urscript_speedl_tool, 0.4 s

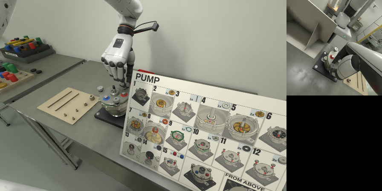R -89 319 484, 0 100 0, -41 0 -91, 7, tips 21 46 176, 22 86 179, 9 64 89, -14 61 80, -31 59 73. Camera 1321, -3 63 78, 100 5 0

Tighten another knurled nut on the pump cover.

speedl(in_tool([-0.001, 0.001, 0.000, 0.00, 0.00, 0.00]), a=5)
rq_move(222)
set_thumb([-0.001, -0.019, 0.000])
set_index([-0.003, 0.024, -0.001])
set_middle([0.001, -0.005, 0.029])
set_ring([0.001, -0.004, 0.020])
set_little([0.002, -0.006, 0.016])
